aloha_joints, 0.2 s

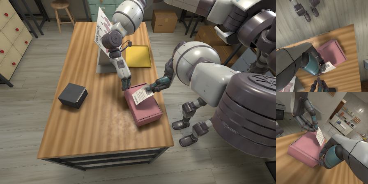R joints 119 55 -108 99 -50 52 109, 672 -176 938, 2 9 -100, -10 99 9, 8, tips 21 43 154, 30 72 155, 6 73 154. L joints 131 10 -115 127 -116 80 128, 552 -82 977, 91 7 -41, 41 3 91, 0, tips 22 -48 153, 30 -63 155, 6 -63 154. Torso joints 458. Base. Camera 774 295 1574, -21 -52 -83, -96 29 6
[2.279, 0.166, -2.001, 2.222, -2.032, 1.390, 2.226, 0.00, 0.022, -0.048, 0.153, 0.030, -0.063, 0.155, 0.006, -0.063, 0.154, 2.069, 0.953, -1.881, 1.731, -0.871, 0.909, 1.900, 0.07, 0.021, 0.043, 0.154, 0.030, 0.072, 0.155, 0.006, 0.073, 0.154, 0.458, 0.000, 0.000, 0.000]

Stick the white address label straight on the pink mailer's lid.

[2.276, 0.163, -2.001, 2.224, -2.034, 1.392, 2.232, 0.00, 0.023, -0.060, 0.149, 0.029, -0.055, 0.151, 0.007, -0.057, 0.151, 2.115, 0.909, -1.926, 1.732, -0.942, 0.914, 2.012, 0.07, 0.021, 0.044, 0.153, 0.030, 0.072, 0.155, 0.006, 0.073, 0.154, 0.458, 0.000, 0.000, 0.000]
